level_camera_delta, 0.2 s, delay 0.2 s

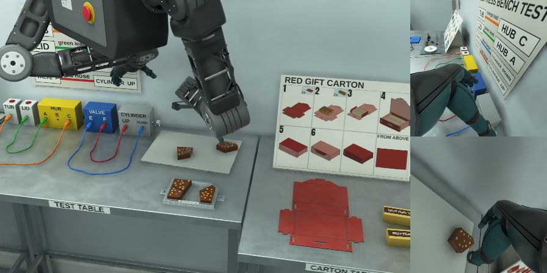R 66 854 1490, 38 90 -23, 51 0 86, 36, tips 15 12 124, 15 82 125, 6 44 74, -10 40 66. L -227 667 1543, 25 78 57, 96 -13 -24, 96, tips 15 12 123, 21 -106 124, 4 -106 125, -13 -107 122. Base. Camera 920, 0 50 87, 100 0 0

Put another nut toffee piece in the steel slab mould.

R499515499501500501499t500500500i500500500m500500500r500500499 B500500500
